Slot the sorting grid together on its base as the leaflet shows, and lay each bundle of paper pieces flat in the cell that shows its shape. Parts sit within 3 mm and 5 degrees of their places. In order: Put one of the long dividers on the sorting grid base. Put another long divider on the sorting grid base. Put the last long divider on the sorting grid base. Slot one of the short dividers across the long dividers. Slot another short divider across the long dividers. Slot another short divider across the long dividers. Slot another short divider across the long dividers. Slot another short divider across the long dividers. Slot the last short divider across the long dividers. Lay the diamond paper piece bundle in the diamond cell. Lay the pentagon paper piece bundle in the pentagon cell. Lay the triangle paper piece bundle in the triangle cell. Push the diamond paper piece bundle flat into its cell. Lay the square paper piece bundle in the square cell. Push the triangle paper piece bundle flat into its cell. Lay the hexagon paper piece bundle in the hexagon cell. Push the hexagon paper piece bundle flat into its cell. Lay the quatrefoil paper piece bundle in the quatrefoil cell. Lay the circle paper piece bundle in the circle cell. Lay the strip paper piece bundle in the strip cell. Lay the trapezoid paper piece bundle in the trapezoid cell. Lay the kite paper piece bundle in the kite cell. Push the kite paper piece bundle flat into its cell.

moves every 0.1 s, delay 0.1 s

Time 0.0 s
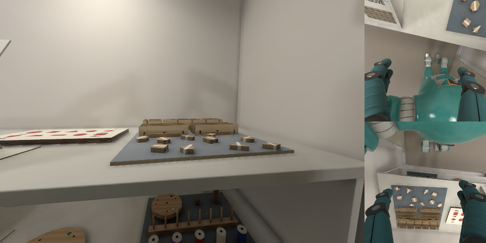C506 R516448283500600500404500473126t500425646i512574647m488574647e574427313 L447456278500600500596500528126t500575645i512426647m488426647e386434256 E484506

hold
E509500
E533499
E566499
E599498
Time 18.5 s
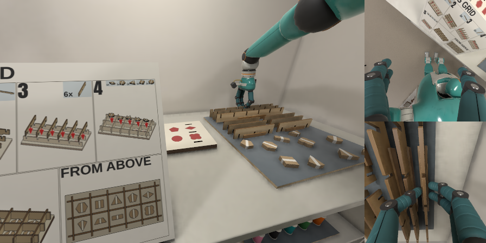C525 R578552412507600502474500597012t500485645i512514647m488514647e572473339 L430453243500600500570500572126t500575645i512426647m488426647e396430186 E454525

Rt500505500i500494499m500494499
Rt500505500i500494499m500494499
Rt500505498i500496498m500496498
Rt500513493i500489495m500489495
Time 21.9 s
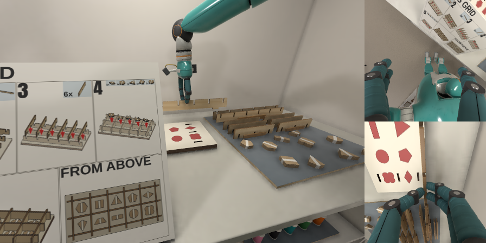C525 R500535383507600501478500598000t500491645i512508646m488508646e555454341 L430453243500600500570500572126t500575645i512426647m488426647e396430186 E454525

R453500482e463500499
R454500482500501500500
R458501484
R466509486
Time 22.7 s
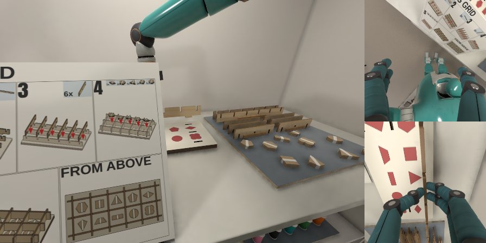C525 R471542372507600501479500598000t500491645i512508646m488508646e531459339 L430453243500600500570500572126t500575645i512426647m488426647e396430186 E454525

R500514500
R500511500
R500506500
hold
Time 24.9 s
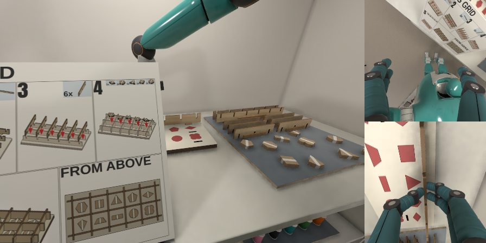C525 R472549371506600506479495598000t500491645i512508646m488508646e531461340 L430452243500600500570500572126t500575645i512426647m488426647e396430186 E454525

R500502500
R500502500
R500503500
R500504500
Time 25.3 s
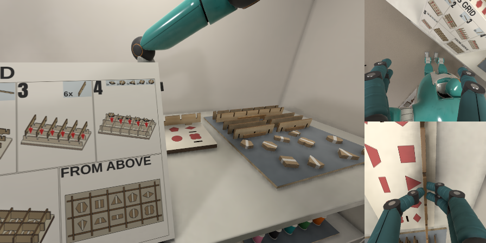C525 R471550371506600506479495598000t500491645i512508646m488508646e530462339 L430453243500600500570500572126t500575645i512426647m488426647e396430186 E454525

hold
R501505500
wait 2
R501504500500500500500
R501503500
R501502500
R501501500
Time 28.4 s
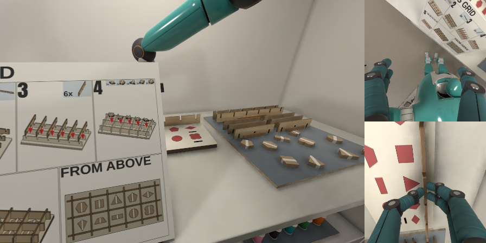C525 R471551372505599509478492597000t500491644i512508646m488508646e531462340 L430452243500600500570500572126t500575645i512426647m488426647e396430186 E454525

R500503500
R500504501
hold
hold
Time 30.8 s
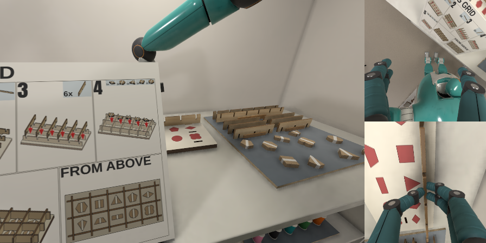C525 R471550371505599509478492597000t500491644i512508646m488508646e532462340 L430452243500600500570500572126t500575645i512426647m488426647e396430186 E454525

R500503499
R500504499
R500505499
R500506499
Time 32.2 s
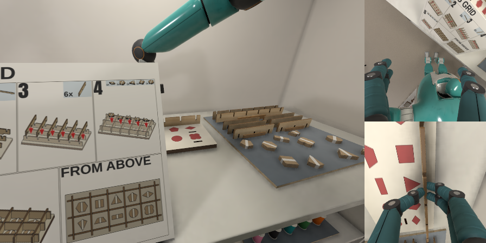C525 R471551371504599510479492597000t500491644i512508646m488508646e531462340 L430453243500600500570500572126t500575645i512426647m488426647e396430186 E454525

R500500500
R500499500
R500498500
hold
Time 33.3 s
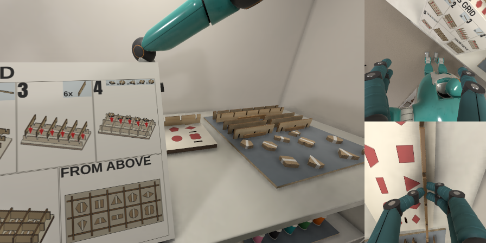C525 R471550371505599509478492597000t500491644i512508646m488508646e532462340 L430452243500600500570500572126t500575645i512426647m488426647e396430186 E454525

hold
R500501500
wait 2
R500501500
hold
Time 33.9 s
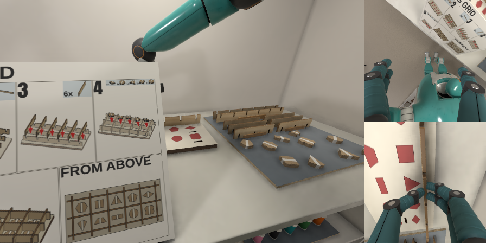C525 R471551371505599509478492597000t500491644i512508646m488508646e532462340 L430452243500600500570500572126t500575645i512426647m488426647e396430186 E454525

R500502500
R500502500
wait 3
R500502500t500511495i500490495m500490496
Rt500499500i500499500m500499500
Rt500499500i500501500m500501500
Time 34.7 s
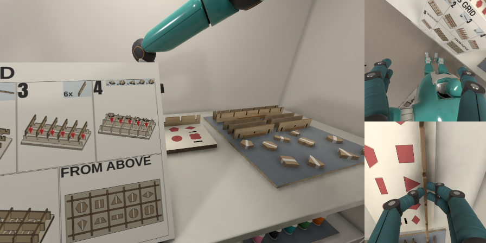C525 R471551371505599509479492597000t500491644i512508646m488508646e532462340 L430453243500600500570500572126t500575645i512426647m488426647e396430186 E454525

Rt500498500i500503500m500503500
Rt500497500i500504500m500504500
Rt500495500i500506500m500506500
Rt500495500
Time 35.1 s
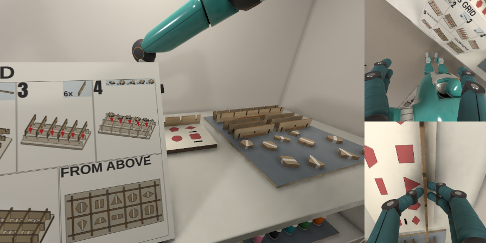C525 R471551371505599509478492597006t500488645i512511647m488511647e531463340 L430453243500600500570500572126t500575645i512426647m488426647e396430186 E454525

Rt500497501i500503500m500503500
hold
hold
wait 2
R500493500e498493499
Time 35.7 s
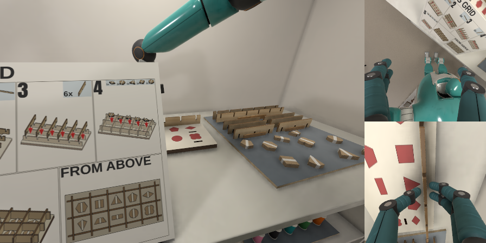C525 R471551371505599509478492597015t500483646i512515647m488515647e531463340 L430452243500600500570500572126t500575645i512426647m488426647e396430186 E454525

R500486500e500489499
R501479501
R507480501
R518481506
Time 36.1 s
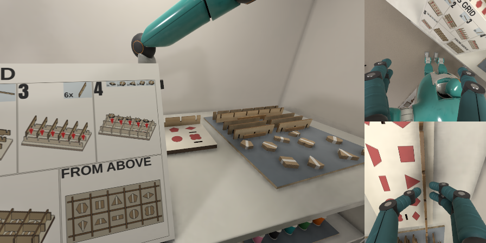C525 R472547371505599509478492597015t500483646i512515647m488515647e532459340 L430453243500600500570500572126t500575645i512426647m488426647e396430186 E454525

R532487511
R543492514499499500500
R549496516
R552499517e539494500
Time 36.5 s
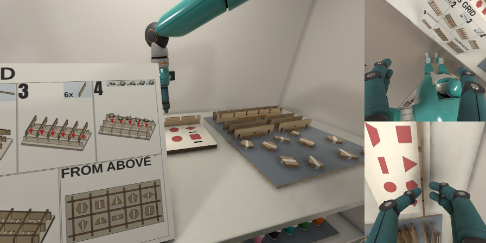C525 R484540375505599509478492597015t500483646i512515647m488515647e544455341 L430453243500600500570500572126t500575645i512426647m488426647e396430186 E454525

R552501516499500500500e537494498
R551501516
R552501515499499500500t500501500i500499500m500499500
R551500515
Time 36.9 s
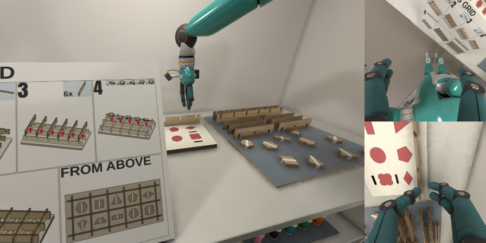C525 R509540383504600508477493597015t500483646i512515647m488515647e565452339 L430453243500600500570500572126t500575645i512426647m488426647e396430186 E454525

R551501516499500500500
R551501515499500500500
R552501514499499500500
R551500514
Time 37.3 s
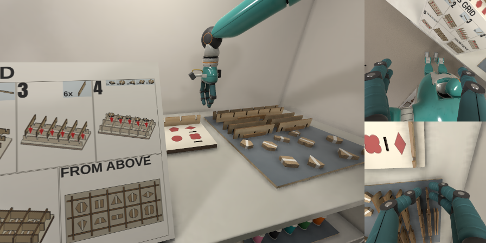C525 R532540390504600506476495597013t500484646i512515647m488515647e578452336 L430452243500600500570500572126t500575645i512426647m488426647e396430186 E454525

R551499516
R551499517499500501500e514498494
R550500517
R549500517500499500500
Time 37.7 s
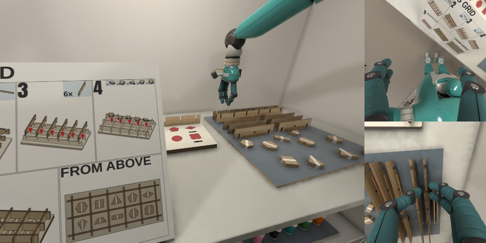C525 R552540396503600505476496597013t500484646i512515647m488514647e584452333 L430452243500600500570500572126t500575645i512426647m488426647e396430186 E454525

R551500516
R547501514499499500500
R539503512
R525509508
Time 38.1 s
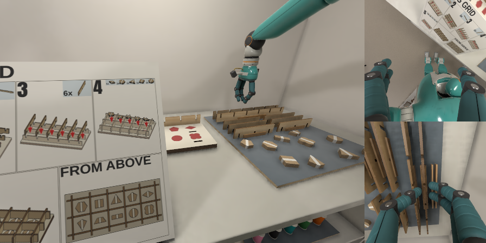C525 R573540403502600504475496597013t500484646i512515647m488514647e587454332 L430452243500600500570500572126t500575645i512426647m488426647e396429186 E454525

R513514503
R505515500
R502513500
R500508500
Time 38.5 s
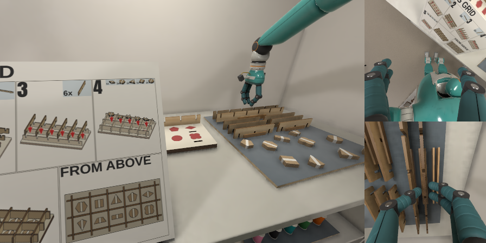C525 R580545404502600504474497597013t500484646i512515647m488514647e586457333 L430452243500600500570500572126t500575645i512426647m488426647e396429186 E454525

hold
hold
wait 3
R500499500
hold
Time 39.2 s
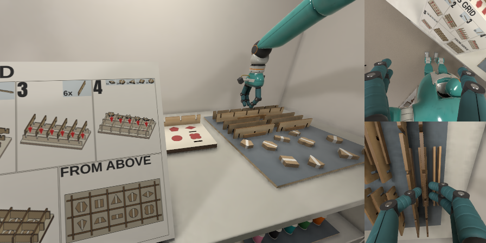C525 R580547405502600504474496597013t500484646i512515647m488514647e586458334 L430452243500600500570500572126t500575645i512426647m488426647e396429186 E454525

hold
hold
R499505499
R498509499
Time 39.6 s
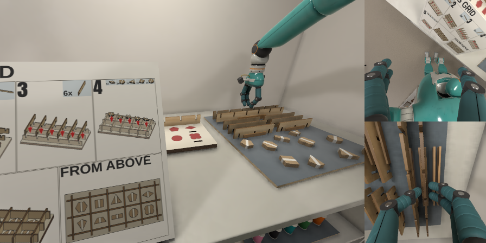C525 R580547405502600504474496597013t500484646i512515647m488514647e586458334 L430452243500600500570500572126t500575645i512426647m488426647e396429186 E454525

R498510499
R499508500
R500507500
R500506500t500501500
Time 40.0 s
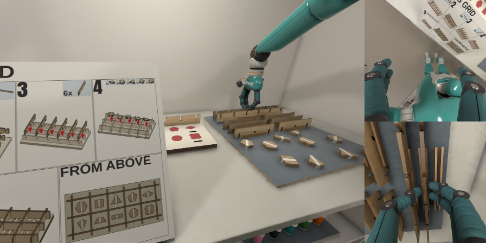C525 R580551404503600504474496597013t500484646i512515647m488514647e585460334 L430452243500600500570500572126t500575645i512426647m488426647e396429186 E454525

R500504500t500504498i500497499m500497499
R500503500t500502500i500497500m500498500
R500503500t500504499i500497499m500497499
Rt500507497i500494498m500494498
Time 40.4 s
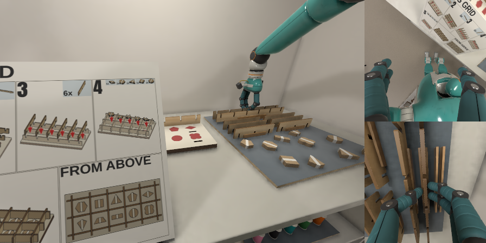C525 R580552404502600504474497597009t500487645i512512646m488513646e584461335 L430452243500600500570500572126t500575645i512426647m488426647e396429186 E454525

Rt500509496i500493497m500492497
Rt500497501i500498501m500498501
Rt500504499i500497499m500497499
Rt500513494i500490496m500491496
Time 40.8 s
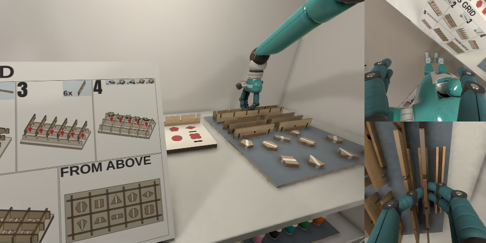C525 R579553404502600504474496597004t500489644i512510646m488510646e584461335 L430452243500600500570500572126t500575645i512426647m488426647e396429186 E454525

Rt500522488i500485492m500485492
Rt500520489
Ri500484493m500484493
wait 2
R501495499
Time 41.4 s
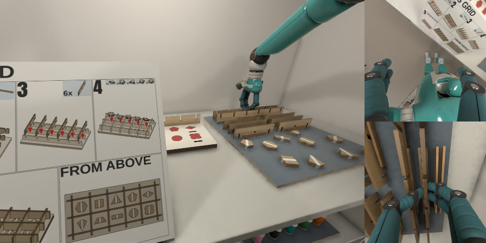C525 R580553404502600504474496597000t500492643i512509645m488509645e584461335 L430452243500600500570500572126t500575645i512426647m488426647e396429186 E454525

R501490499
R500487500
R499486499
R500483499
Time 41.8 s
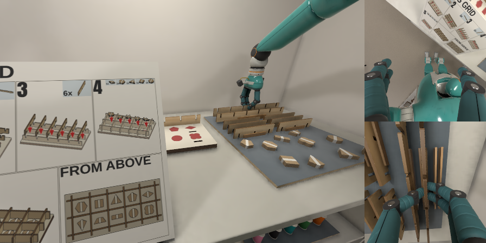C525 R580549404502600504474496597000t500492643i512509646m488509646e585459334 L430452243500600500570500572126t500575645i512426647m488426647e396429186 E454525

R498479499
R492475496e505484495
R484474492
R470483485
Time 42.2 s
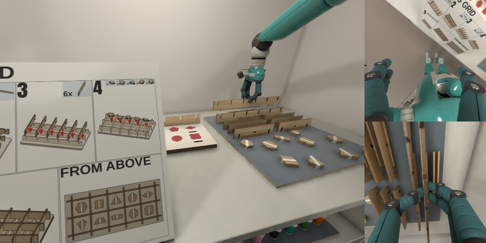C525 R577539403502600505474496597000t500492643i512509646m488509646e588454332 L430452243500600500570500572126t500575645i512426647m488426647e396430186 E454525

R459495479500501500500
R453499478
R453500478
R453500479
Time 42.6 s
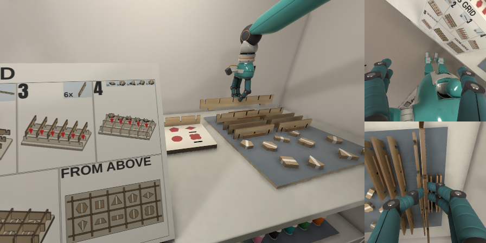C525 R560537394503600505475496597000t500492643i512509646m488509646e590450330 L430453243500600500570500572126t500575645i512426647m488426647e396430186 E454525

R451500479500501500500
R451500479
R451500479500501501500e484498508
R453501477e482497508
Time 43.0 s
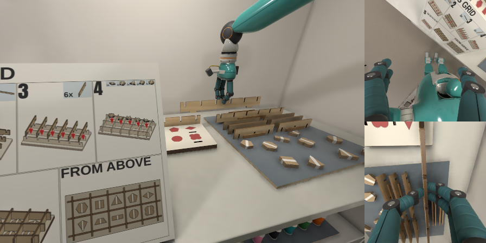C525 R539537385503600505476496597000t500492643i512509646m488509646e586450332 L430453243500600500570500572126t500575645i512426647m488426647e396430186 E454525

R454500476
R454500477500500500500
R454499478501501500500
R453501477
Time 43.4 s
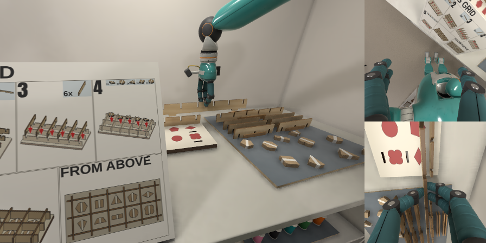C525 R518536375502600506477495597000t500492643i512509646m488509646e578449335 L430452243500600500570500572126t500575645i512426647m488426647e396430186 E454525

R454502477
R454501477500501501500e467500507
R453500477
R451500478
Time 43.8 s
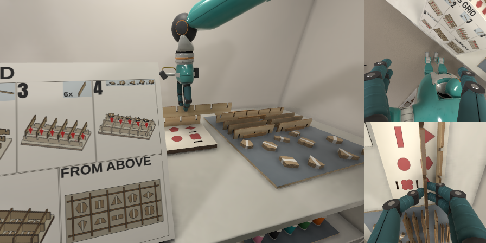C525 R498537365502600506479494598000t500492643i512509646m488509646e564450339 L430452243500600500570500572126t500575645i512426647m488426647e396430186 E454525

R452503479501500500500
R457504482
R466507485
R479512491500501501500e477505500
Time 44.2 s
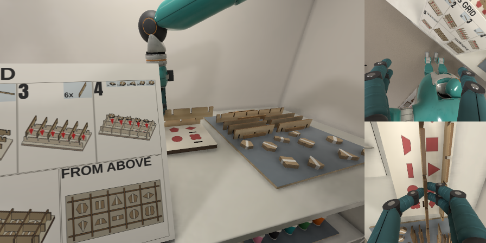C525 R479539356502600507479493597000t500492643i512509646m488509646e548453341 L430453243500600500570500572126t500575645i512426647m488426647e396430186 E454525

R490516496
R497517499500500500500
R500515500
R501513500
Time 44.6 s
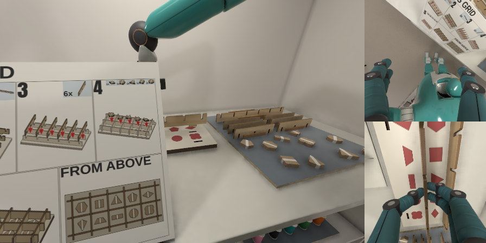C525 R474545355502600507479493598000t500492643i512509646m488509646e541455341 L430452243500600500570500572126t500575645i512426647m488426647e396430186 E454525

R500510500
R500506500
hold
hold
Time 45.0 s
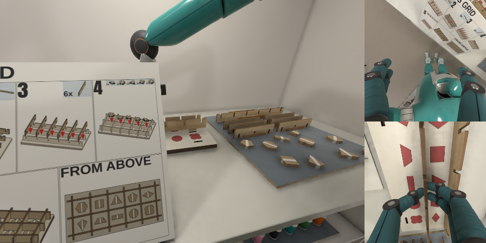C525 R474549355502600507479493598000t500492643i512509646m488509646e540458341 L430452243500600500570500572126t500575645i512426647m488426647e396430186 E454525

hold
R500500500501500500500
R500502500
R500503499502500500500
R500503499
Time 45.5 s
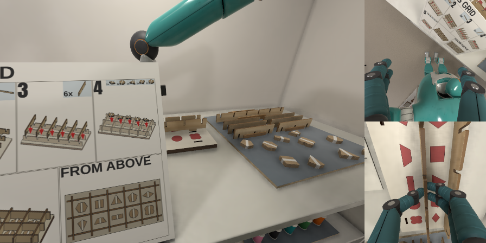C525 R475550355502600509479492598000t500492643i512509646m488509646e540458341 L430453243500600500570500572126t500575645i512426647m488426647e396430186 E454525

hold
hold
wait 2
R501500501500501501500
hold
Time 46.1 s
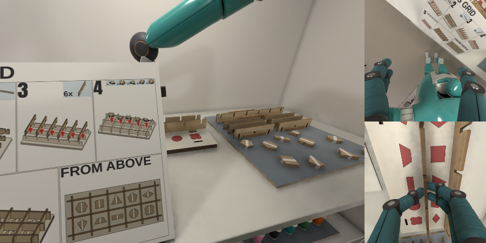C525 R475550355501600510480491598000t500492643i512509646m488509646e540458341 L430453243500600500570500572126t500575645i512426647m488426647e396430186 E454525

R500501500
hold
R500501500
Rt500518491i500484492m500484492
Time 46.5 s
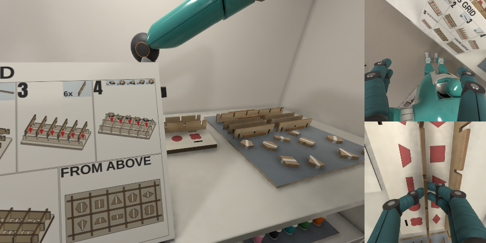C525 R475551355501600510480491598000t500492643i512509646m488509646e540458341 L430453243500600500570500572126t500575645i512426647m488426647e396430186 E454525

R500501500
R500502500
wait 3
R500500499
hold
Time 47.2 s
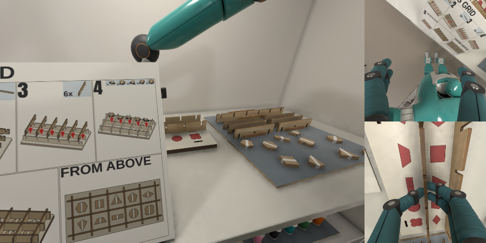C525 R475551355501600510480491598000t500491644i512509646m488509646e540459341 L430452243500600500570500572126t500575645i512426647m488426647e396430186 E454525

hold
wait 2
R500501500
hold
hold
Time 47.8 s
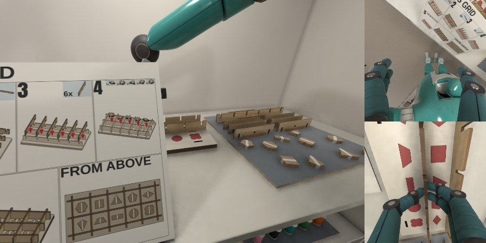C525 R475552354501600510480491598000t500491644i512509646m488509646e540459341 L430453243500600500570500572126t500575645i512426647m488426647e396430186 E454525

hold
R500501500
hold
R500502500
R500502500
R501502500
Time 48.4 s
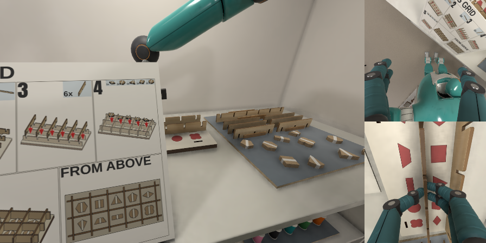C525 R475552354501600510480491598000t500491644i512509646m488509646e539459341 L430452243500600500570500572126t500575645i512426647m488426647e396430186 E454525

R501502500
hold
hold
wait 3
R501500500t500514493i500488494m500488494
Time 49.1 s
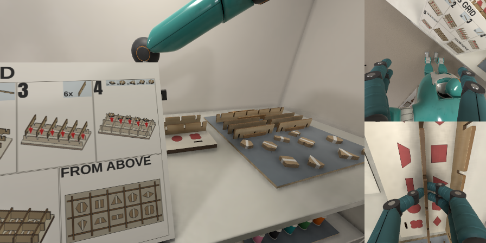C525 R475553354501600510480491598000t500492644i512509645m488509645e540459341 L430453243500600500570500572126t500575645i512426647m488426647e396430186 E454525

Rt500505498i500496498m500496498
Rt500499500i500501500m500501500
Rt500498500i500502500m500502500
Rt500497500i500503500m500503500
